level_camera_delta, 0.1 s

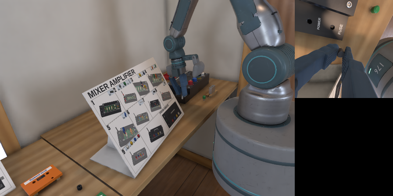R 151 410 887, 16 98 -12, 77 -20 -61, 13. Base. Camera 1282, -3 43 90, 100 7 0

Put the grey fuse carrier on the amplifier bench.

R498522487500501500487 B500500500
